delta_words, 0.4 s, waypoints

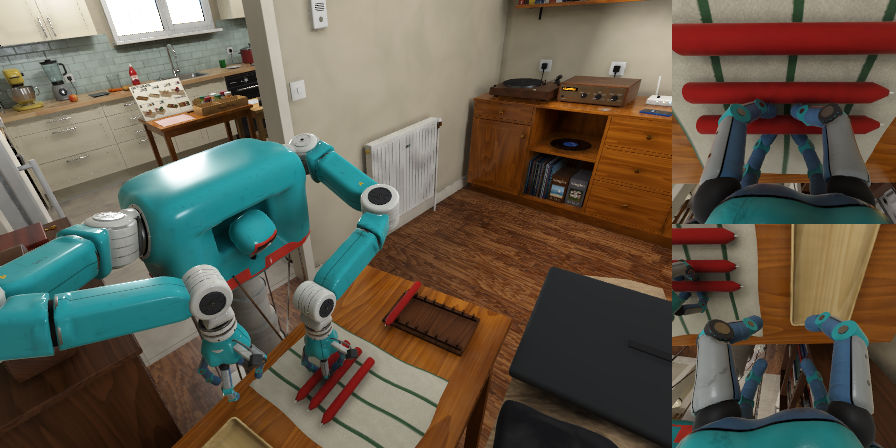R -246 589 449, 0 100 0, -99 0 -12, 63, tips 0 -38 123, 38 0 123, 0 38 123, -38 0 123. L -96 740 573, 0 100 0, 12 0 -99, 27, tips 0 19 122, 20 0 122, 0 -21 122, -21 0 122. Base. Camera 758, -5 51 86, 100 10 0

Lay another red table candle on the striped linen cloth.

R right 1 up 1 tipaway 0 open 1t500500500i500500501m500500501r500500501 L down 3 away 1 tipaway 0 close 15t500490496i488502495m499512495r512502495 B500500501
